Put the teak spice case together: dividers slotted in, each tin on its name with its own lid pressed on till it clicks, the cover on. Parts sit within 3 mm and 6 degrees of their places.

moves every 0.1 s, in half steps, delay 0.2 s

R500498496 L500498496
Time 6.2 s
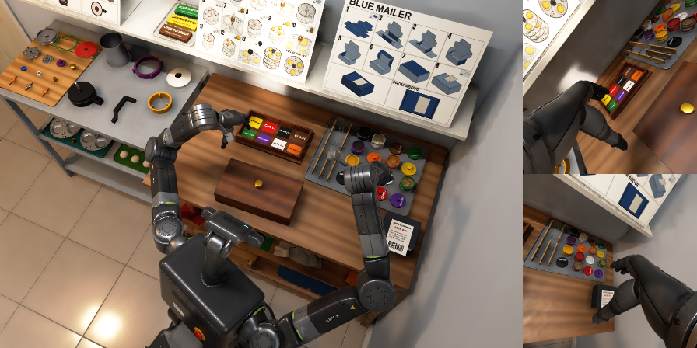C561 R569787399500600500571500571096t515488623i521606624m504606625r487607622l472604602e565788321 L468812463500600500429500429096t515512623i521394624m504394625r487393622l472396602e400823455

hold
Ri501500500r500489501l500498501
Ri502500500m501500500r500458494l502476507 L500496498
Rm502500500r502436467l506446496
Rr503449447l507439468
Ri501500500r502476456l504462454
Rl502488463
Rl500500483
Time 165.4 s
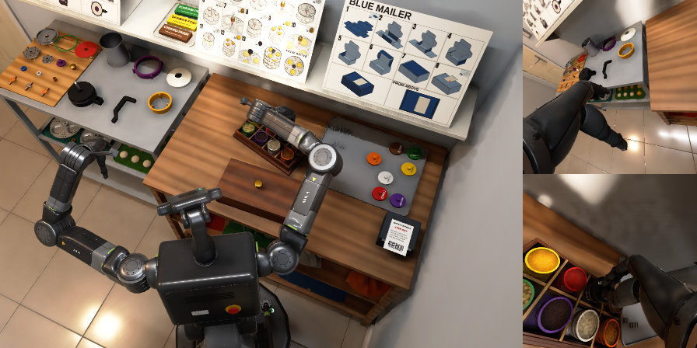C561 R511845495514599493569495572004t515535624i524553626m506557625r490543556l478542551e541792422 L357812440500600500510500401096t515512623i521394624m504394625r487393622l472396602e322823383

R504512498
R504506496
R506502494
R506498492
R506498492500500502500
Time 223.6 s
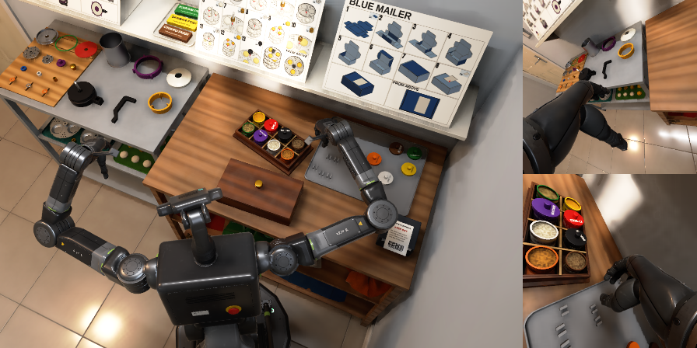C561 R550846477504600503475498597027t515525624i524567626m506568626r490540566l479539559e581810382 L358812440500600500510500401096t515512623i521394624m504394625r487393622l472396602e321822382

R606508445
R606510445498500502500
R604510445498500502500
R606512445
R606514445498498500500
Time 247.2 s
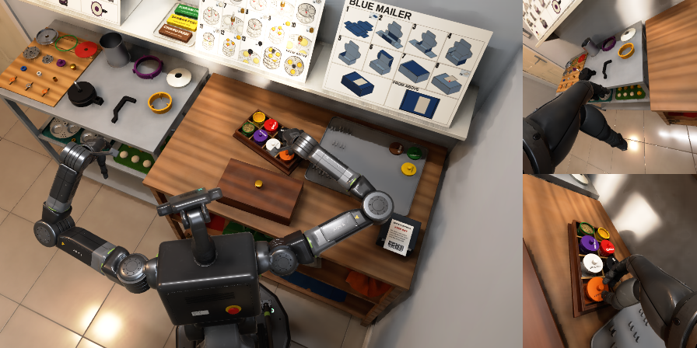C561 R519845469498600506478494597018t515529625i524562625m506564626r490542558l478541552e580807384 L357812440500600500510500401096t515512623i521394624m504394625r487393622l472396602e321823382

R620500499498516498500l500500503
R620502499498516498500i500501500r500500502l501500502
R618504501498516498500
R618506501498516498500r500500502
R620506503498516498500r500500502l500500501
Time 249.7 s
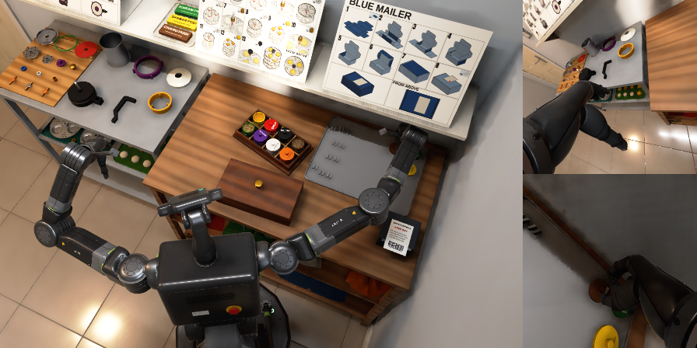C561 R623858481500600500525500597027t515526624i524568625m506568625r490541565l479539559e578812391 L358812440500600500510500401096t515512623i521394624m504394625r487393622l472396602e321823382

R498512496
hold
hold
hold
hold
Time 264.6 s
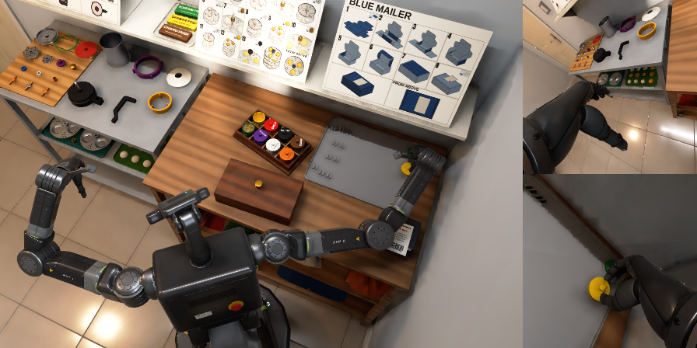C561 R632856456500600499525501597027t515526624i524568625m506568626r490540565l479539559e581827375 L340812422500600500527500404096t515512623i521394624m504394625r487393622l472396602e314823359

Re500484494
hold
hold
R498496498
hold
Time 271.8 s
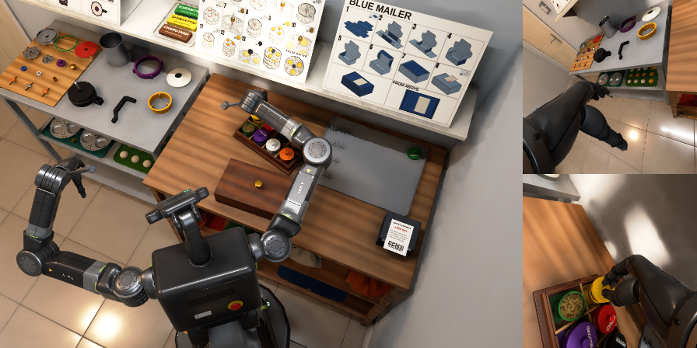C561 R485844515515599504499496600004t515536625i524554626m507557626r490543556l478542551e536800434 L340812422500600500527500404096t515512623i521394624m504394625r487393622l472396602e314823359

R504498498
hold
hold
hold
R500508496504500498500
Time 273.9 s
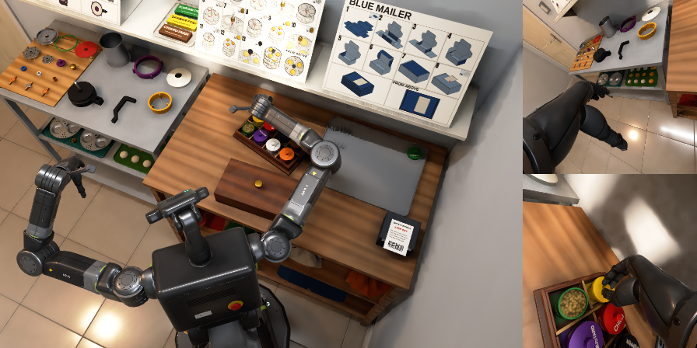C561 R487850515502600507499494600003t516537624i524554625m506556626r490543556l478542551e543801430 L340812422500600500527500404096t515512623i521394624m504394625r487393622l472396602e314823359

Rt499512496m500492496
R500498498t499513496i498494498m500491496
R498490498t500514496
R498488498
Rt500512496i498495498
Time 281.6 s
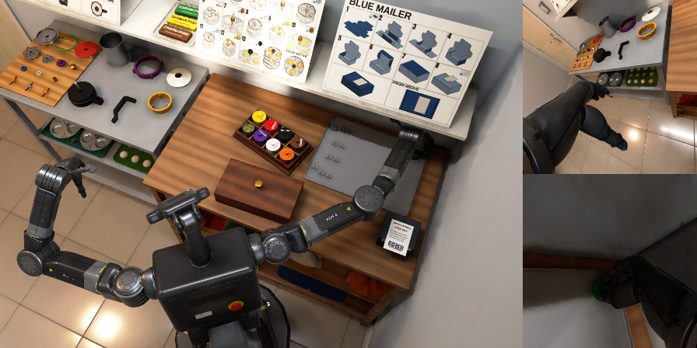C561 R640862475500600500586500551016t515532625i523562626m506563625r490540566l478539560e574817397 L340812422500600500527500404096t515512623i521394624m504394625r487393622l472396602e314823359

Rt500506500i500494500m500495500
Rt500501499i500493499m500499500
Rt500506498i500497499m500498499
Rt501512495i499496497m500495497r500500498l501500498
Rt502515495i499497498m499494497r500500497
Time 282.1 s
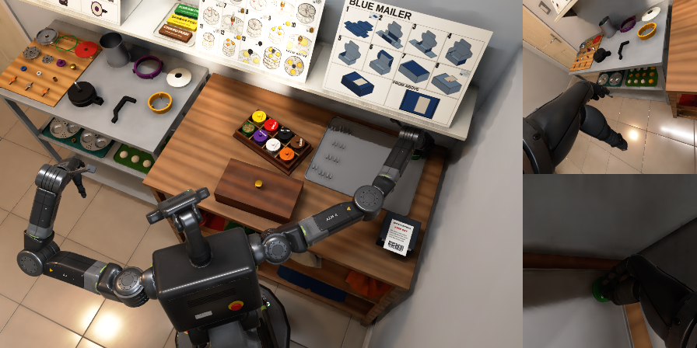C561 R640861475500600500586500551006t515535625i524554626m506559626r490540566l478539560e574817397 L340812422500600500527500404096t515512623i521394624m504394625r487393622l472396602e314823359

Rt501511497m499495498l501500497
Rt501510497r500500497l501500497
Rr500500497
Ri499495498m500494497l501500498
Rt501510496r500500497l500500498
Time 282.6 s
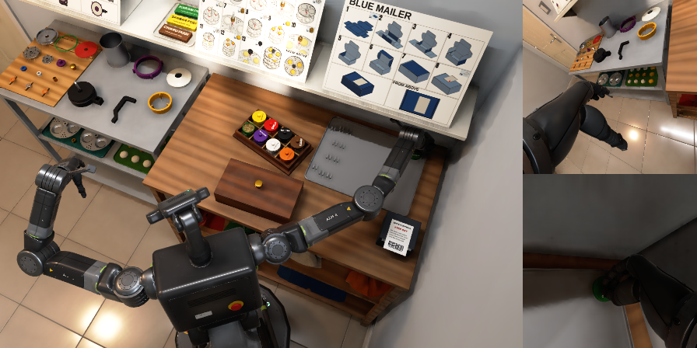C561 R640861475500600500586500551004t515538624i524555625m506559625r490540561l479539555e574817397 L340812422500600500527500404096t515512623i521394624m504394625r487393622l472396602e314823359

R488492492500498500500t501511496l500500498
R471480481r500501497l500500498
R443468476500492498500l500501498
R412464482500486498500t501512496i498495498m500493497r500501498
R392464489498480498500t501514495i498494498r500501499l500501499
R382468499496478498500r500501499l500501499e509524468
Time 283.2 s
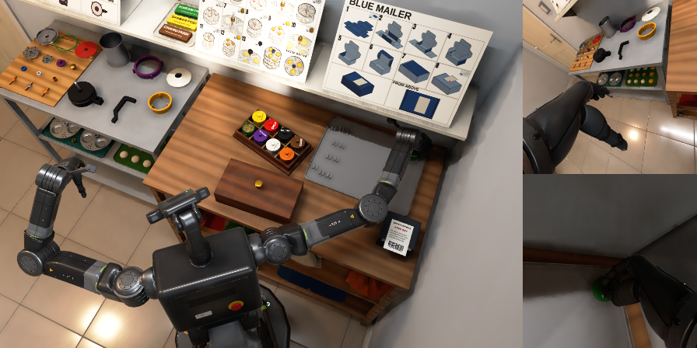C561 R633858472501600500584500554004t515538624i524555625m506559625r490540558l479540552e578825387 L340812422500600500527500404096t515512623i521394624m504394625r487393622l472396602e314823359

R380470505496478498500l500501499
R380474509496478498500r499501499l500501499
R380474513498478500500
R378476515498478500500
R377476517498478498500
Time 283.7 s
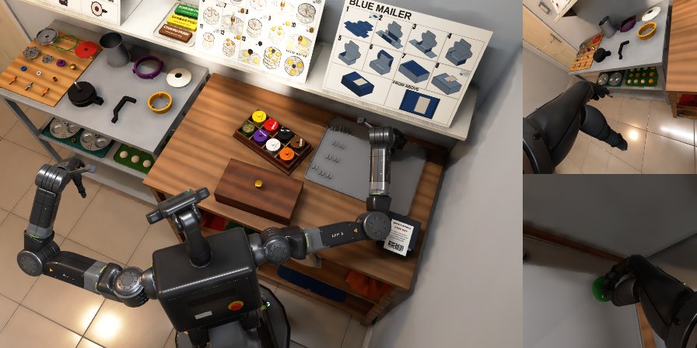C561 R605851473504600499574498568003t515538624i524555625m506559625r490542556l478541551e579828382 L340812422500600500527500404096t515512623i521394624m504394625r487393622l472396602e314823359

R377476517498476498500
R379478519498476498500
R381478519498478498500
R383480519498480498500
R381480521498478498500
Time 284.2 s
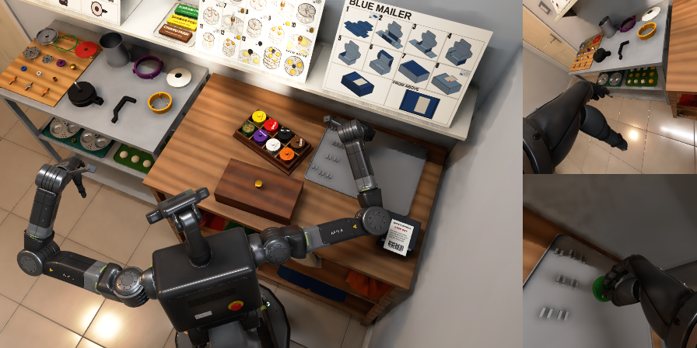C561 R575846478506600498559497580003t515538624i524555625m506559625r490542556l478541551e578824388 L340812422500600500527500404096t515512623i521394624m504394625r487393622l472396602e314823359

R381482521498478498500
R381482521498478498500
R381482523498478498500e472454553
R383482523500478498500
R383484523500478498500
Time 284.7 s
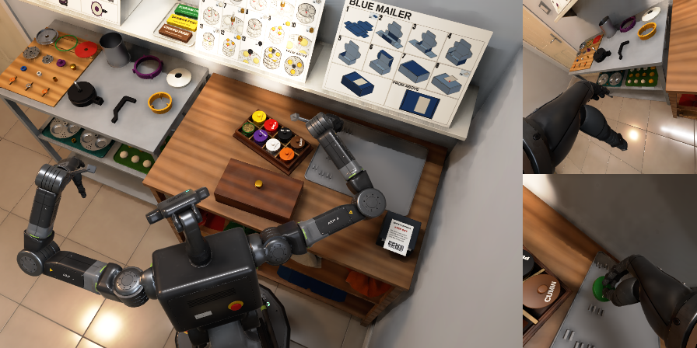C561 R546842484510600498544498590003t515538624i524555625m506559625r490542556l478541551e573812400 L340812422500600500527500404096t515512623i521394624m504394625r487393622l472396602e314823359

R385484523500478498500
R383486523500478498500
R383488525500480498500e442458558
R385488525500480498500e438466558
R383490525500478498500
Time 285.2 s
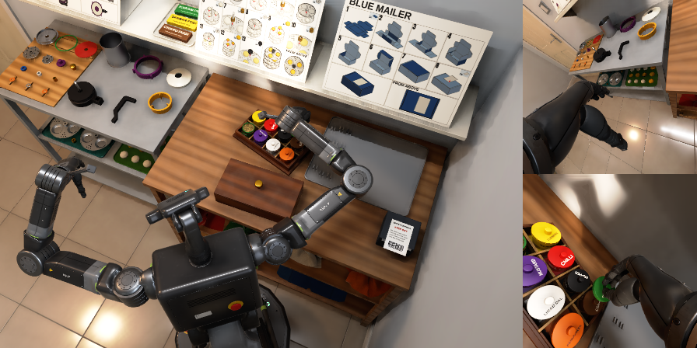C561 R520839490512599499528497596003t515538624i524555625m506559625r490542556l478541551e564802411 L340812422500600500527500404096t515512623i521394624m504394625r487393622l472396602e314823359

R385494525502478498500
R383498525502478498500
R389504525502480498500
R395510523502480498500e425494546
R417522518500484498500
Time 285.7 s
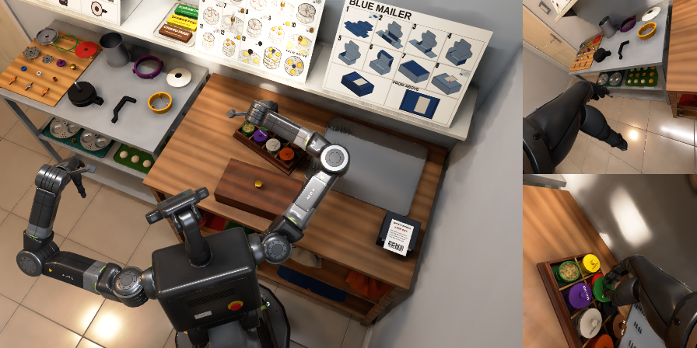C561 R491838497514599502510497599003t515538624i524555625m506559625r490542556l478541551e547794425 L340812422500600500527500404096t515512623i521394624m504394625r487393622l472396602e314823358

R452532511500490500500t501513496m500492497r500501500
R482526503
R498514500
R502502498
hold
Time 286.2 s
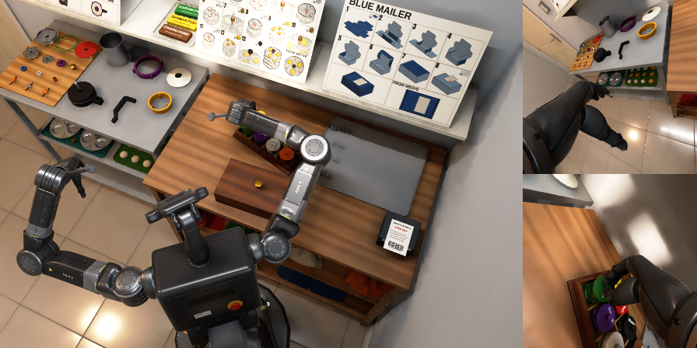C561 R474844502516599503498497600003t515538624i524555625m506559625r490542556l478541551e535794433 L339812422500600500527500404096t515512623i521394624m504394625r487393622l472396602e314823359

hold
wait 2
R504498500
hold
hold
R502498498
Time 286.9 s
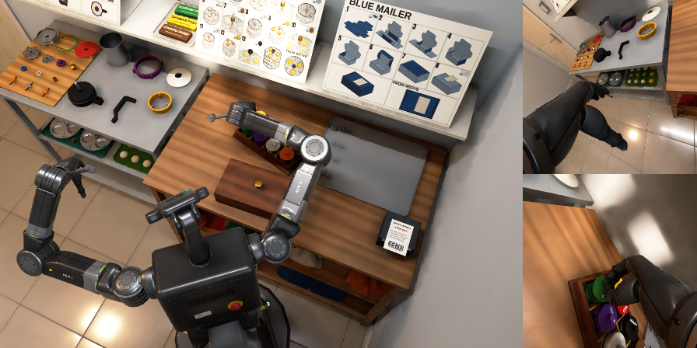C561 R474844502515599504498497600003t515538624i524555625m506559625r490543556l478541551e535794433 L340812422500600500527500404096t515512623i521394624m504394625r487393622l472396602e314823359

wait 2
R500508496
R498516494500500498500m500491496
R498520496
R500514498
R504508498
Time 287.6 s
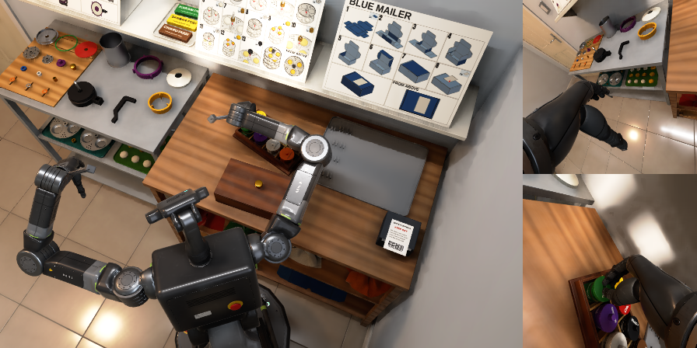C561 R474847502516599504498497600003t515538624i524555625m506559625r490543556l478541551e534795433 L340812422500600500527500404096t515512623i521394624m504394625r487393622l472396602e314823359

R508502498
R510500498
R510498498
R508500498502500506500
R508500498502500514500
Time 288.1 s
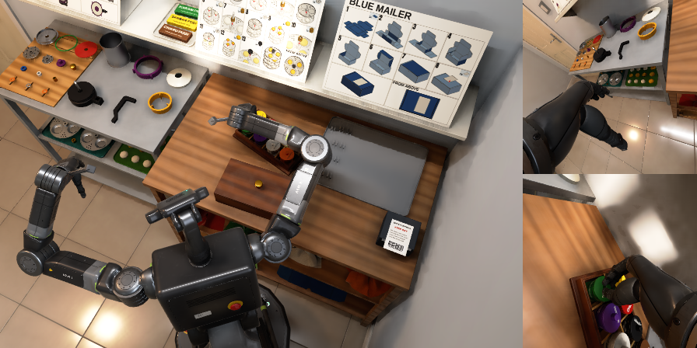C561 R475849502516599503498497600003t515538624i524555625m506559625r490543556l478541551e536796433 L340812422500600500527500404096t515512623i521394624m504394625r487393622l472396602e314823359

R508502498499500518500
R508502498499500518500
R502504498500500514500
R500506498500500508500
R498506498
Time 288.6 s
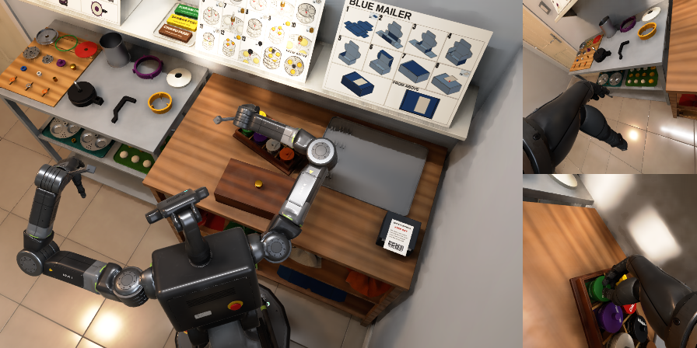C561 R476849502505600504499496600003t515538624i524555625m506559625r490543556l478541551e541798431 L340812422500600500527500404096t515512623i521394624m504394625r487393622l472396602e314823359

R500506498
hold
R500504498
R498498498
R496490498
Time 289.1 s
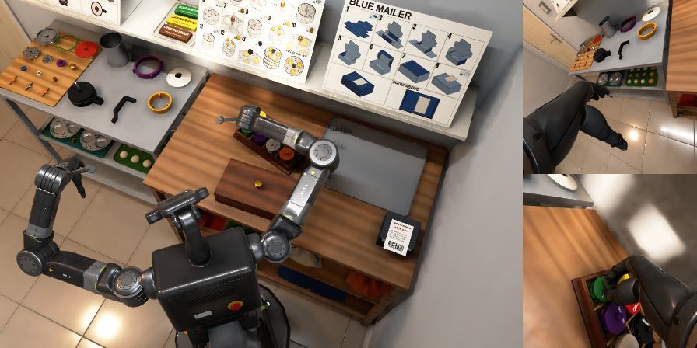C561 R476850502502600504499496600003t515538624i524554625m506559625r490543556l478541551e541799431 L340812422500600500527500404096t515512623i521394624m504394625r487393622l472396602e314823359

R496488498t502513495m499491495
hold
hold
R502500498
R502504498
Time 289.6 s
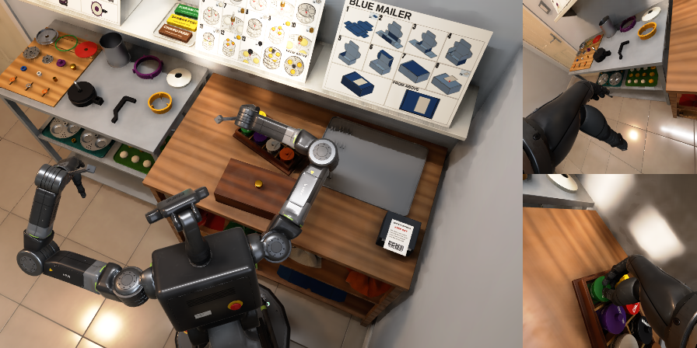C561 R475849502503600504499496600003t515538624i524554625m506559625r490543556l478541551e541798431 L340812422500600500527500404096t515512623i521394624m504394625r487393622l472396602e314823359

hold
R500500498
hold
hold
hold
Rt501510497i499496499m500493497
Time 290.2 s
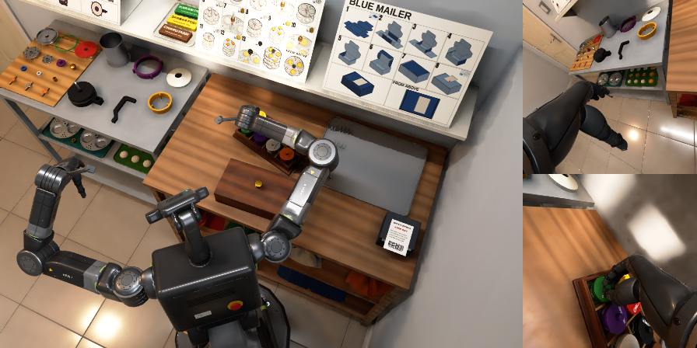C561 R475850502503600504499496600003t515538624i524554625m506559625r490543556l478541551e541798431 L340812422500600500527500404096t515512623i521394624m504394625r487393622l472396602e314823359

Rt500503499i500499499m500498499
Rt500499500i500501500m500501500
Rt500499500m500501500
Rt500498500i500502500m500502500
Rt500498500i500503500m500502500
Rt500494500i500508500m500506500r500499501l500499501
Rt500491500i500512500m500509500r500499504l501498503
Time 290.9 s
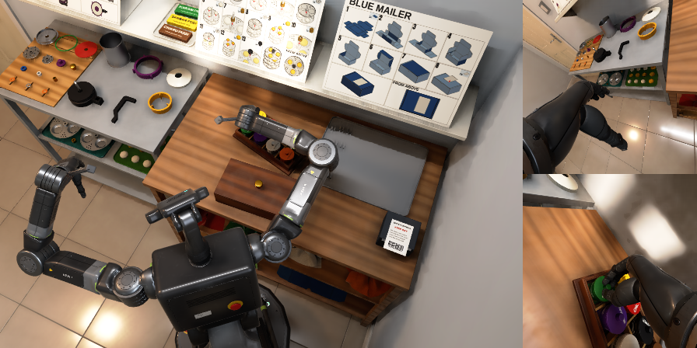C561 R475850502503600504499496600007t515536624i524556625m506561625r490543556l478541551e541798431 L340812422500600500527500404096t515512623i521394624m504394625r487393622l472396602e314823359

Rt500492500i500509500l501498505
Rm501503500r500499507
Rm501499500
Rt500499500r500499505l500501503
Rr500500502
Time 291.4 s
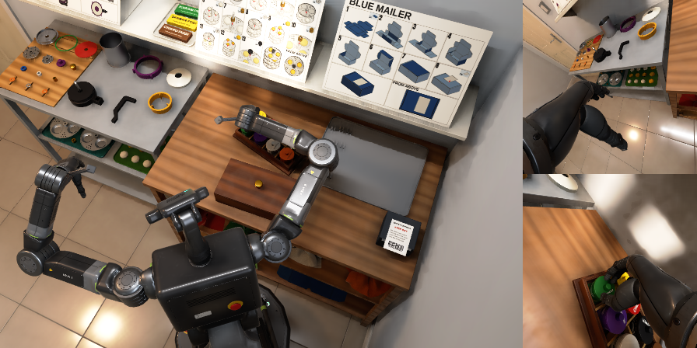C561 R475850502503600504499496600027t515527624i524568625m506570625r490541562l479539556e541798431 L340812422500600500527500404096t515512623i521394624m504394625r487393622l472396602e314823359

Rr500500502l500500503
hold
hold
R504482500
R512466500e506498496
R538462503
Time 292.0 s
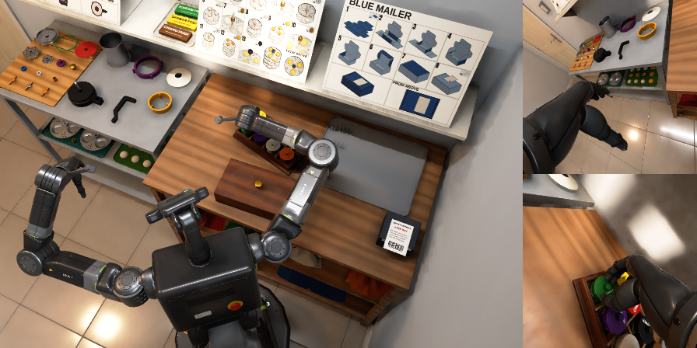C561 R475850502503600504499496600027t515526624i524568625m507568625r490540566l478539559e541798431 L340812422500600500527500404096t515512623i521394624m504394625r487393622l472396602e314823359

R566474506500500502500
R590486511502500504500
R596492513
R584502510502500502500
R560506506502500502500
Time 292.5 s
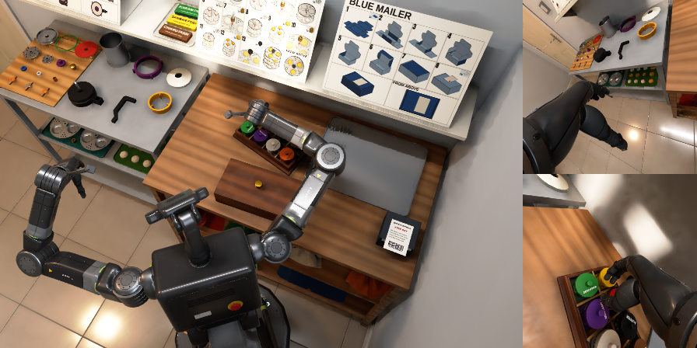C561 R488844503501600504499496600027t515526624i524568625m507568625r490540566l478539559e551800424 L340812422500600500527500404096t515512623i521394624m504394625r487393622l472396602e314823358

R532506501
hold
hold
hold
hold
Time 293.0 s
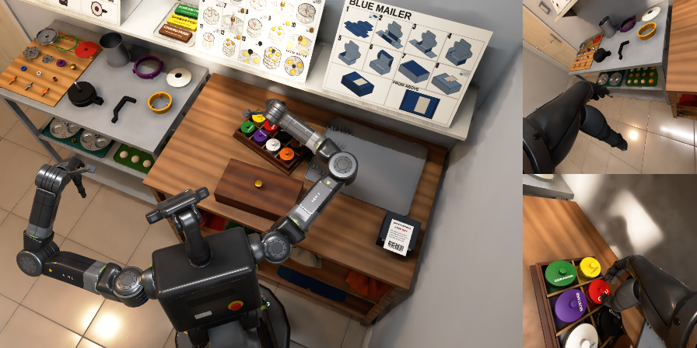C561 R499845505500600505499495600027t515526624i524568625m507568625r490541566l478539559e555802421 L340812422500600500527500404096t515512623i521394624m504394625r487393622l472396602e314823358

hold
hold
R498498498
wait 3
R500508498e502512502
R498518498
R500524498
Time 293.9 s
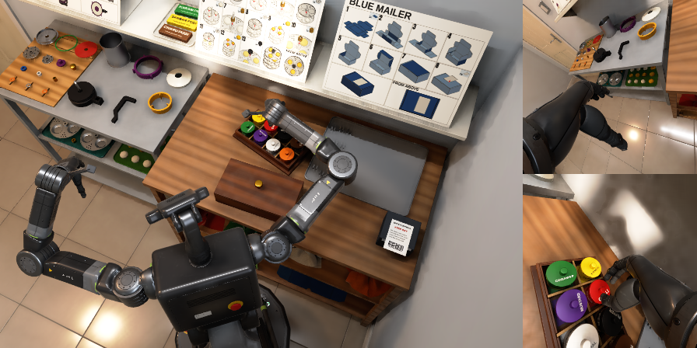C561 R498845505500600505499495600027t515526624i524568625m507568625r490541566l478539559e555802421 L340812422500600500527500404096t515512623i521394624m504394625r487393622l472396602e314823358

R500518498
hold
R500504498
hold
hold
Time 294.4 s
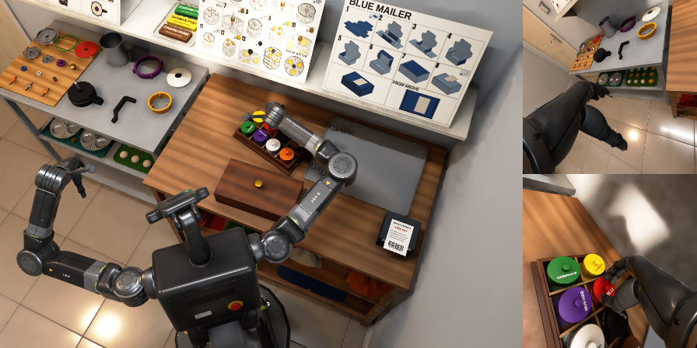C561 R498850504500600505499495600027t515526624i524568625m507568625r490541566l478539559e556804421 L340812422500600500527500404096t515512623i521394624m504394625r487393622l472396602e314823359

R500496498
hold
hold
R500496498
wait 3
Rt500505500i500496500m500496500
hold
Rt500505500i500496500m500495500
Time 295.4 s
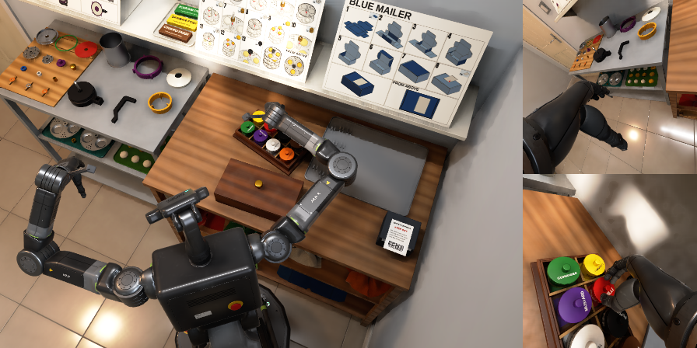C561 R498850504500600505499495600027t515526624i524568625m507568625r490540566l478539559e556804421 L340812422500600500527500404096t515512623i521394624m504394625r487393622l472396602e314823359

Rt500504500i500496500m500495500
Rt500504500i500496500m500495500
Rt500504500i500496500m500495500
Rt500504500i500495500m500495500
Rt500504500i500496500m499500500
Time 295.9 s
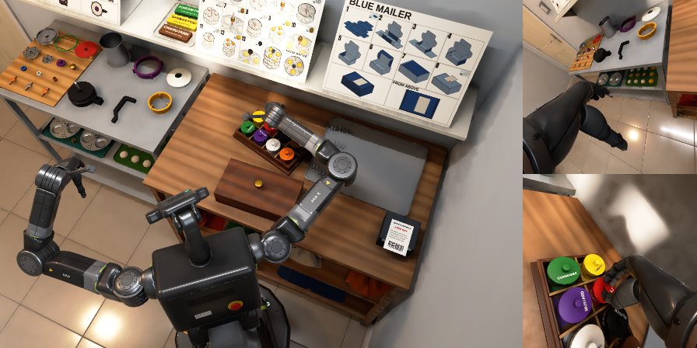C561 R498850504500600505499495600012t515534624i524561625m507560625r490540566l478539559e556804421 L340812422500600500527500404096t515512623i521394624m504394625r487393622l472396602e314823359

Rt500499500i500495500m500501500
Ri500495500
Ri500495500
Rt500502500i499498500m500499500
Rt500507498i499499499m500497499r500500499
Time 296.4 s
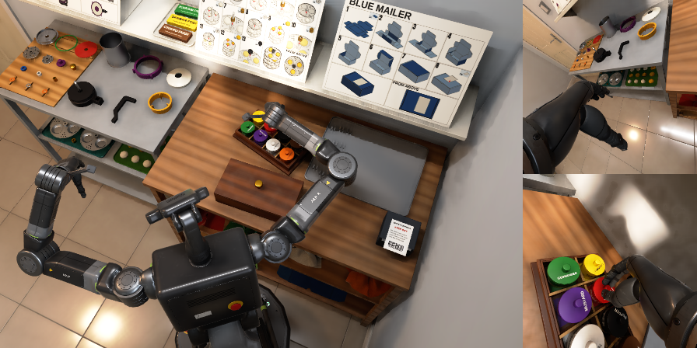C561 R498850504500600505499495600008t515534625i524555625m506560626r490541566l478539559e556804421 L340812422500600500527500404096t515512623i521394624m504394625r487393622l472396602e314823359

Rt501511497i499497498m499494498r500500497l501500497
Rt501509497m500495498
Rr500500497
Rt500507498m500495498r500500497l501501498
R500494498l501501498
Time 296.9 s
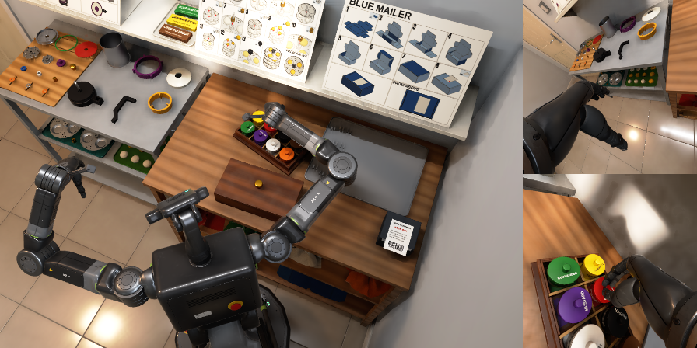C561 R498850504500600505499495600004t515537624i524552625m506559626r490540564l479539557e555804421 L340812422500600500527500404096t515512623i521394624m504394625r487393622l472396602e314823359

R502492498r500500497l500500498
R502490498r500500497l500500498
R504492496
R504496496i499499500r500501497l500501498
R502500496
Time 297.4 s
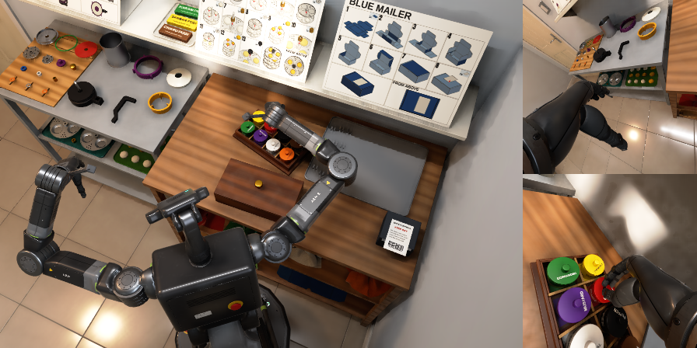C561 R498849504500600505499495600004t515537624i524552624m506559626r490540560l479540554e556804421 L340812422500600500527500404096t515512623i521394624m504394625r487393622l472396602e314823359

R500502498
R500504498
Ri500498499r500501499l500501499
hold
hold
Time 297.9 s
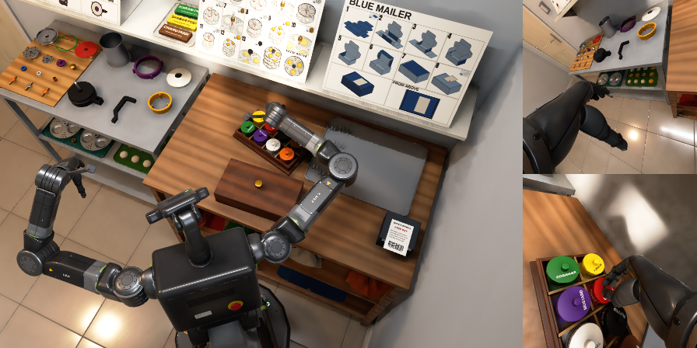C561 R499850504500600505499495600004t515537624i523553625m506559626r490541557l478541552e556804421 L340812422500600500527500404096t515512623i521394624m504394625r487393622l472396602e314823359

hold
hold
R500500500
hold
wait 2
Rt500504499i500499500m500497499
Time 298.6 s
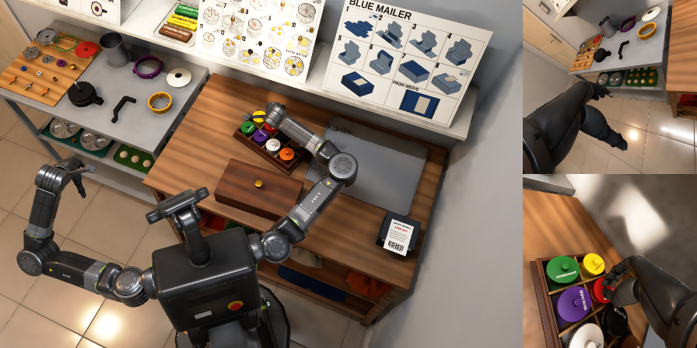C561 R499850504500600505499495600004t515537624i524552625m506559625r490542557l478542551e556804421 L340812422500600500527500404096t515512623i521394624m504394625r487393622l472396602e314823359

Rt500501500i500501500m500500501
Rt500499500m500501500
Rt500498500i500502500m500502500
Ri500503500m500503499
R502498498t500497500i500504500m500503500
Rt500491500i500511501m500508500r500498502l501498502
